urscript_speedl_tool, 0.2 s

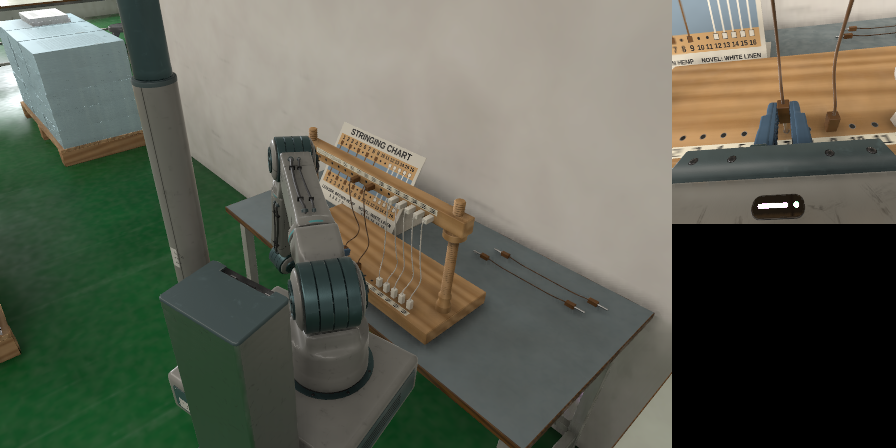R 23 883 1191, 73 33 60, 64 0 -77, 13. Base. Camera 977, 0 55 83, 100 0 0

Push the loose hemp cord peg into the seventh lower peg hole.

speedl(in_tool([-0.021, 0.001, 0.008, 0.00, 0.00, 0.00]), a=5)
rq_move(255)
set_base([0.000, 0.000, 0.00])
